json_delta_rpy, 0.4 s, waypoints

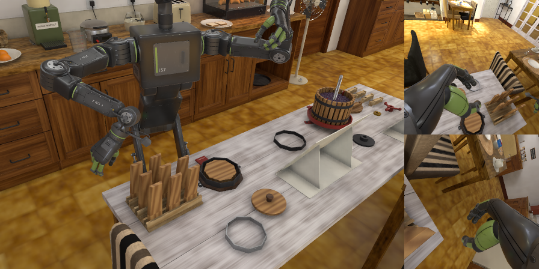R 418 -372 932, -37 -12 -92, 53 -84 -10, 37, tips 15 21 124, 24 73 125, 7 72 125, -10 40 66, -21 39 60. L 439 217 1340, 1 -70 -71, -98 -14 11, 34, tips 15 -22 124, 24 -71 126, 7 -72 125, -10 -40 66, -21 -39 60. Base. Camera 1362 -444 1679, -75 36 -55, 41 91 4

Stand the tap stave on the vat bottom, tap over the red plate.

{"right": {"position": {"x": -22.8, "y": -96.3, "z": -110.5}, "rotation": {"roll": 3.6, "pitch": 1.7, "yaw": -25.2}, "thumb": {"thumb_x": 0.1, "thumb_y": 0.0, "thumb_z": -0.5}, "index": {"index_x": -0.4, "index_y": 0.0, "index_z": -0.1}, "middle": {"middle_x": 0.0, "middle_y": 0.1, "middle_z": 0.0}, "ring": {"ring_x": 0.2, "ring_y": 0.1, "ring_z": 0.4}, "little": {"little_x": 0.7, "little_y": -0.4, "little_z": -0.4}}, "left": {"position": {"x": 0.8, "y": -0.4, "z": 0.3}, "rotation": {"roll": -0.2, "pitch": 0.0, "yaw": 0.0}, "thumb": {"thumb_x": 0.1, "thumb_y": 0.2, "thumb_z": 0.0}, "index": {"index_x": -0.2, "index_y": 0.2, "index_z": -0.7}, "middle": {"middle_x": 0.0, "middle_y": -0.1, "middle_z": 0.0}, "ring": {"ring_x": 0.1, "ring_y": 0.0, "ring_z": 0.2}, "little": {"little_x": 0.3, "little_y": 0.0, "little_z": 0.1}}}
